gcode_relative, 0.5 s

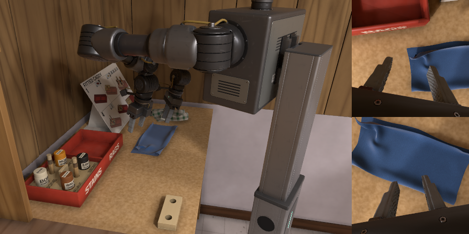R 459 -67 109, 20 23 -95, 81 -59 3, 39. L 473 123 135, 26 4 -96, 9 -100 -2, 60. Base. Camera -282 902 683, 52 -74 -42, -81 -59 3

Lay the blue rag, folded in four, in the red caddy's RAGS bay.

T1 G91 G1 X-15.1 Y7.2 Z2.2 A1.9 B-0.2 C-6.8 S42.8
T2 G91 G1 X-1.4 Y2.3 Z5.0 A-0.9 B-1.5 C7.8 S59.7
